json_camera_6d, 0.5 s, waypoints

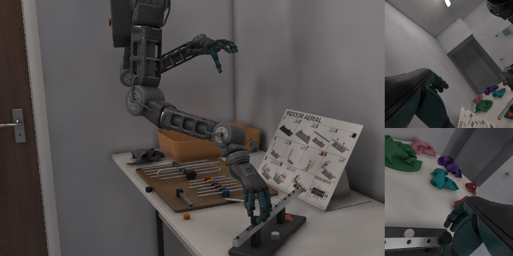R 167 228 1248, 4 98 18, 44 14 -89, 35, tips 15 22 124, 24 72 126, 6 72 125, -10 40 66. L 135 -277 1957, 37 80 -47, -31 58 75, 96, tips 15 12 123, 21 -106 124, 4 -106 125, -13 -107 122. Base. Camera 579, -4 -98 -20
{"right": {"position": [0.167, 0.228, 1.248], "rotation": [0.895, -0.111, 0.431, 0.444, 0.141, -0.885], "gripper": 0.035, "thumb": [0.015, 0.022, 0.124], "index": [0.024, 0.072, 0.126], "middle": [0.006, 0.072, 0.125], "ring": [-0.010, 0.040, 0.066]}, "left": {"position": [0.135, -0.277, 1.957], "rotation": [-0.875, 0.132, -0.467, -0.314, 0.580, 0.752], "gripper": 0.096, "thumb": [0.015, 0.012, 0.123], "index": [0.021, -0.106, 0.124], "middle": [0.004, -0.106, 0.125], "ring": [-0.013, -0.107, 0.122]}, "base": [0.000, 0.000, 0.000]}

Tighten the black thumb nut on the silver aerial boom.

{"right": {"position": [0.165, 0.233, 1.249], "rotation": [0.327, -0.198, 0.924, 0.944, 0.021, -0.329], "gripper": 0.035, "thumb": [0.016, 0.021, 0.124], "index": [0.023, 0.071, 0.126], "middle": [0.006, 0.073, 0.125], "ring": [-0.010, 0.040, 0.066]}, "left": {"position": [0.135, -0.277, 1.957], "rotation": [-0.874, 0.132, -0.467, -0.314, 0.580, 0.752], "gripper": 0.096, "thumb": [0.015, 0.012, 0.123], "index": [0.021, -0.106, 0.124], "middle": [0.004, -0.106, 0.125], "ring": [-0.013, -0.107, 0.122]}, "base": [0.000, 0.000, 0.000]}
